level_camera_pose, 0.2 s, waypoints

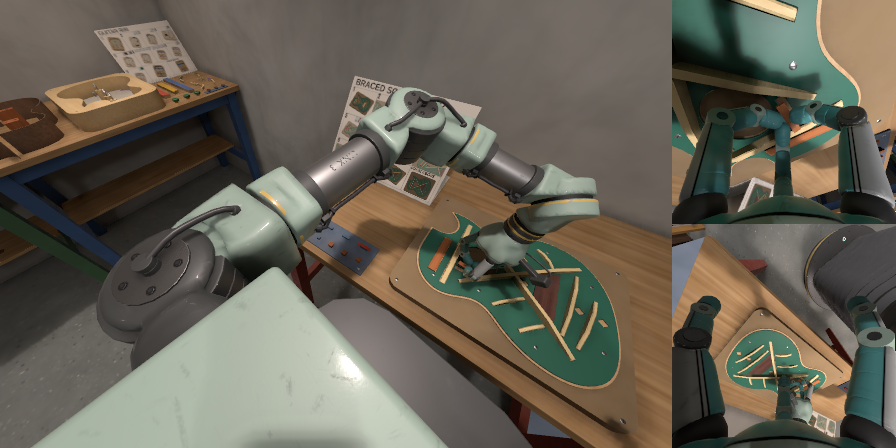R 427 310 -72, 0 100 0, -91 0 42, 142, tips 0 -82 147, 71 41 147, -71 41 147. L 324 491 273, -18 98 4, -60 -7 -80, 7, tips 0 15 134, 8 -6 131, -7 -6 131. Base. Head 45 50. Camera 530, 0 77 64, 100 0 0
R607578232500600500409500542142t500500500i500500500m500500500 L581623318482598504440493420007t500500500i500500500m500500500 B500500500 E500500

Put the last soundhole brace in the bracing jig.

L581624318484599503440493421000t500496497i500502499m500502499
